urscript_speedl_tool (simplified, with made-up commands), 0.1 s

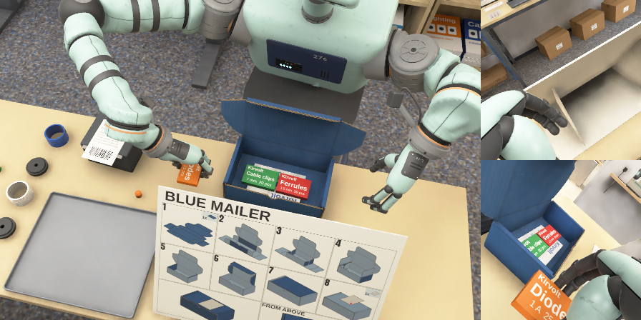R -91 820 509, 2 99 12, 97 1 -23, 40, tips 12 12 104, 17 64 105, 3 64 105. L 242 683 393, -31 90 30, 25 -23 94, 47, tips 13 -9 104, 17 -69 106, 3 -69 105. Base. Camera 1717, 1 84 54, 100 -2 0

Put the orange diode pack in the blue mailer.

right: speedl(in_tool([0.039, 0.121, -0.003, 0.07, -0.01, -0.53]), a=5)
right: rq_move(176)
right: set_thumb([0.000, 0.000, 0.000])
right: set_index([0.000, 0.000, 0.000])
right: set_middle([0.000, 0.000, 0.000])
left: speedl(in_tool([0.000, 0.000, 0.000, 0.00, 0.00, 0.00]), a=5)
left: rq_move(106)
left: set_thumb([0.000, 0.000, 0.000])
left: set_index([0.000, 0.000, 0.000])
left: set_middle([0.000, 0.000, 0.000])
set_base([0.000, 0.000, 0.00])
